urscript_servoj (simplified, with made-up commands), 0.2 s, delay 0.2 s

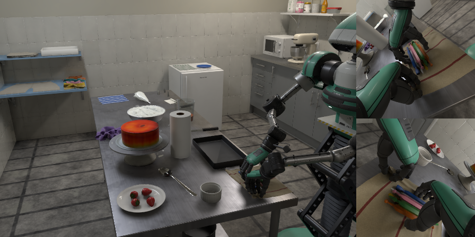R joints 45 20 -70 89 13 -73 67, 504 -5 859, 0 0 -100, 100 -1 0, 67, tips 15 6 125, 21 88 125, 4 88 125, -12 89 122, -28 90 109. L joints 52 18 -48 49 82 -73 -79, 546 99 855, 0 0 -100, 0 100 0, 12, tips 15 -34 125, 21 -60 125, 4 -61 126, -13 -61 122, -27 -63 110. Torso joints 354. Base. Camera 1228 1047 1594, -31 -89 -34, -94 33 -1
right: servoj([0.7890, 0.3491, -1.2227, 1.5503, 0.2256, -1.2725, 1.1748])
right: rq_move(78)
right: set_thumb([0.015, 0.006, 0.125])
right: set_index([0.021, 0.088, 0.125])
right: set_middle([0.004, 0.088, 0.125])
right: set_ring([-0.012, 0.089, 0.122])
right: set_little([-0.028, 0.090, 0.109])
left: servoj([0.9051, 0.3190, -0.8369, 0.8622, 1.4268, -1.2708, -1.3743])
left: rq_move(224)
left: set_thumb([0.015, -0.034, 0.125])
left: set_index([0.021, -0.060, 0.125])
left: set_middle([0.004, -0.061, 0.126])
left: set_ring([-0.013, -0.061, 0.122])
left: set_little([-0.027, -0.063, 0.110])
set_torso([0.354])
set_base([0.000, 0.000, 0.0000])

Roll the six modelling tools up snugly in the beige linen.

right: servoj([0.7967, 0.3580, -1.2403, 1.5642, 0.2394, -1.2794, 1.1889])
right: rq_move(77)
right: set_index([0.020, 0.088, 0.125])
right: set_ring([-0.013, 0.089, 0.122])
left: servoj([0.9062, 0.3139, -0.8370, 0.8495, 1.4276, -1.2698, -1.3818])
left: rq_move(221)
left: set_thumb([0.016, -0.033, 0.124])
left: set_index([0.021, -0.060, 0.126])
left: set_middle([0.003, -0.061, 0.126])
